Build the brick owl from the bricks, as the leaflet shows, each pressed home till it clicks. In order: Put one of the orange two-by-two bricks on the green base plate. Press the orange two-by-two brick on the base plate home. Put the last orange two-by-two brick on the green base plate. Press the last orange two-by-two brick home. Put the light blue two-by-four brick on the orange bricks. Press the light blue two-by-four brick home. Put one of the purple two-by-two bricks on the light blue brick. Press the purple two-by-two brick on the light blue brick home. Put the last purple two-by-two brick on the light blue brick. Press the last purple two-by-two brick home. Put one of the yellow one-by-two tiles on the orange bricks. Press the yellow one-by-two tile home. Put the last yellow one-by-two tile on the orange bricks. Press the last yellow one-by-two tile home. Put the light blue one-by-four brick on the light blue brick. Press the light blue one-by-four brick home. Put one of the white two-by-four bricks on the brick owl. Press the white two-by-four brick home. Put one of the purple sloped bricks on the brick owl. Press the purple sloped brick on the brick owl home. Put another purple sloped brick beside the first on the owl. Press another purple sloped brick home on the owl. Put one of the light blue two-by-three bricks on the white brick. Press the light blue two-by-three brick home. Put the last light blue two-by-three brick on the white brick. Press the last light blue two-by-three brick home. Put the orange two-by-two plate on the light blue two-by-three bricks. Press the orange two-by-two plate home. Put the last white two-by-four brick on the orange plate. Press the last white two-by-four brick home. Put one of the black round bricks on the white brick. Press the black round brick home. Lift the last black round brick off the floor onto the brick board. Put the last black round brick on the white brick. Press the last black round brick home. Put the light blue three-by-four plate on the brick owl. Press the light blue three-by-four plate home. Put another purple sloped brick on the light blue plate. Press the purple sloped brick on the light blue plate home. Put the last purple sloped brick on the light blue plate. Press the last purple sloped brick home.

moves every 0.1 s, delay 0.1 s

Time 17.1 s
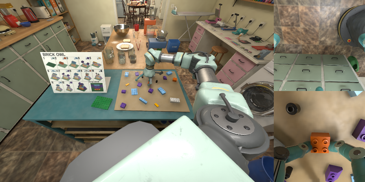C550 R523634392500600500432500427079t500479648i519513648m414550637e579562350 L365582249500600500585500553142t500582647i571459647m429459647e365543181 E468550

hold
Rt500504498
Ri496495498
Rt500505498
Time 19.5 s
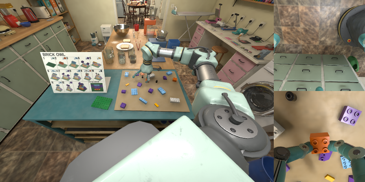C550 R514623388500600500432500427078t500481647i519511648m414550637e575557352 L365582249500600500585500553142t500582647i571459647m429459647e365543181 E468550

R451498474
R448499473
R447499472499500501500
R447499472
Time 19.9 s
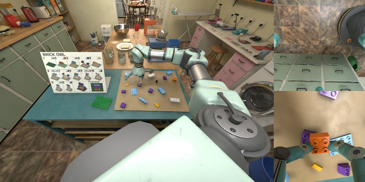C550 R498623380500600499431499427078t500481647i519511648m414550637e564559355 L365582249500600500585500553142t500582647i571459647m429459647e365543181 E468550

R448499471499501501500
R448499471
R448500472499501500500
R448500472
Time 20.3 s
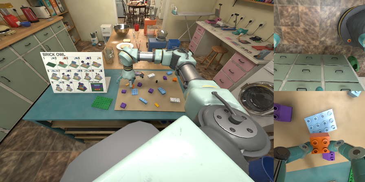C550 R482623371500600498431498428078t500481647i519511648m414550637e551561357 L365582249500600500585500553142t500582647i571459647m429459647e365543181 E468550

R448500473499501500500
R448499473
R448499473499501501500
R448499472
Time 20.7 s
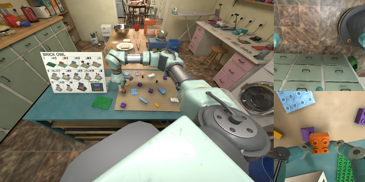C550 R465623362500600497430498429078t500481647i519511648m414550637e536562357 L365583249500600500585500553142t500582647i571459647m429459647e365543181 E468550

R448500472
R448500472
R448500472499501501500
R449499472
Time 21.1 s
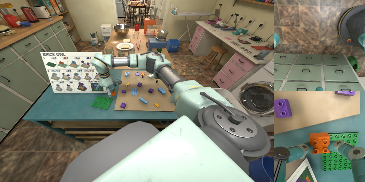C550 R448624354500600496430497429078t500481647i519511648m414550637e519563354 L365583249500600500585500553142t500582647i571459647m429459647e365543181 E468550

R450499473
R453501473
R461507478
R471514483
